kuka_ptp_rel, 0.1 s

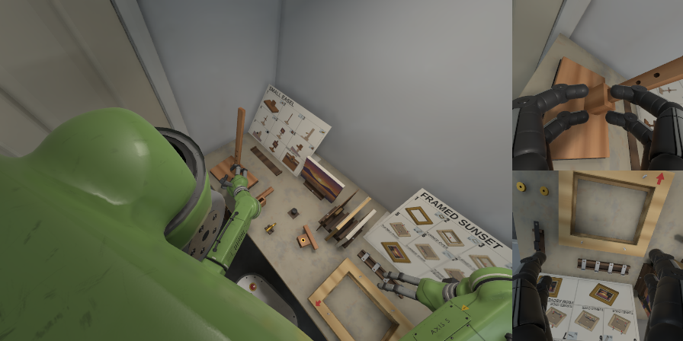R joints 13 -39 72 85 109 161 6, 375 -264 210, 0 0 -100, 0 100 0, 126, tips 18 -74 147, 18 74 147, -18 74 147, -18 -74 147. L joints 16 -26 8 103 102 56 12, 381 460 115, 41 81 -41, 79 -9 61, 24, tips 18 21 131, 18 -18 131, -18 -18 131, -18 18 131. Torso joints 840. Base. Head 42 55. Camera 84 47 856, 43 38 -82, 66 -75 0

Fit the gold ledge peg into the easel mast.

L: PTP_REL {A1 -4.33, A2 -0.43, A3 1.31, A4 1.42, A5 -0.52, A6 9.52, A7 0.86}
L: GRIP(19.9)
L: SET_thumb({thumb_x 0.0, thumb_y 1.9, thumb_z -0.9})
L: SET_index({index_x 0.0, index_y 2.9, index_z -1.1})
L: SET_middle({middle_x 0.0, middle_y 2.8, middle_z -1.1})
L: SET_ring({ring_x 0.0, ring_y -2.8, ring_z -1.0})
